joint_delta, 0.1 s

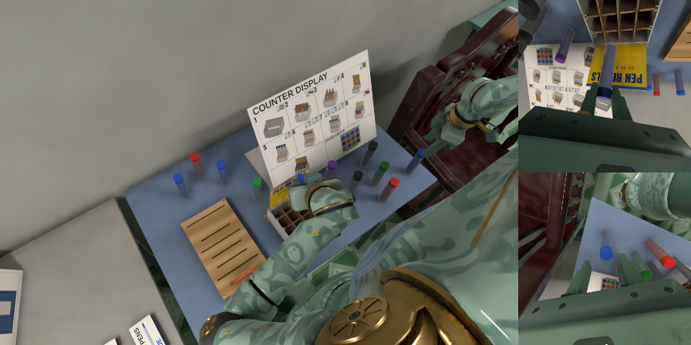R joints 25 82 -68 123 66 -57 33, 277 -364 144, 15 10 -98, -55 83 0, 50. L joints 25 27 -72 124 22 -94 85, 363 32 201, 65 -24 -72, 36 93 1, 24. Torso joints 455. Base. Camera 103 323 893, 43 -27 -86, -56 -83 -2

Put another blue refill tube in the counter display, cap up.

R500499500499500500499500 L504499488460475551493476 B500500500
